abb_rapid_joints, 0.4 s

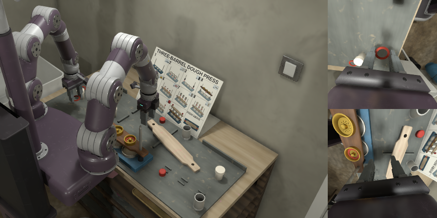R joints -15 24 30 96 0 31 99, 430 -92 171, -1 0 -100, 100 10 -1, 46. L joints 22 19 48 94 0 19 62, 372 315 111, 0 0 -100, -100 9 0, 40. Torso joints 777. Base. Camera -467 -836 1226, 61 45 -65, 62 -78 4
T_ROB_R: MoveAbsJ [-14.5,24.0,29.7,95.7,0.2,30.9,98.6], vmax, fine, tool0;
T_ROB_R: g_MoveTo 46.3;
T_ROB_L: MoveAbsJ [22.1,19.0,48.0,93.7,0.3,18.9,62.5], vmax, fine, tool0;
T_ROB_L: g_MoveTo 39.7;
Set_torso [776.6];
Set_base [0.0,0.0,0.0];

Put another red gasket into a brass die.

T_ROB_R: MoveAbsJ [-6.3,21.8,31.1,98.5,0.1,28.7,73.5], vmax, fine, tool0;
T_ROB_R: g_MoveTo 50.3;
T_ROB_L: MoveAbsJ [14.5,19.9,43.4,90.1,0.7,26.4,69.7], vmax, fine, tool0;
T_ROB_L: g_MoveTo 36.8;
Set_base [0.0,0.1,0.0];
